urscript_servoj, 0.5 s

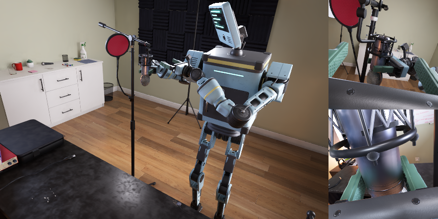R joints -51 27 81 129 -39 48 -60, 210 -513 482, 95 32 3, 32 -95 1, 52. L joints 72 -14 -69 103 -143 23 28, 221 -328 579, -9 -98 18, -100 9 1, 110. Torso joints 520. Camera 1320 334 855, -78 -47 -41, -54 84 6
servoj([-0.8837, 0.4784, 1.4173, 2.2482, -0.6806, 0.8380, -1.0512]) # right
rq_move(135) # right
servoj([1.2496, -0.2471, -1.2071, 1.8007, -2.4871, 0.4001, 0.4897]) # left
rq_move(0) # left
set_torso([0.520])

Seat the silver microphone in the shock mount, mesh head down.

servoj([-0.7979, 0.5570, 1.4169, 2.1322, -0.6177, 1.0521, -1.0676]) # right
rq_move(158) # right
servoj([1.2510, -0.2488, -1.2049, 1.8041, -2.4895, 0.4052, 0.4900]) # left
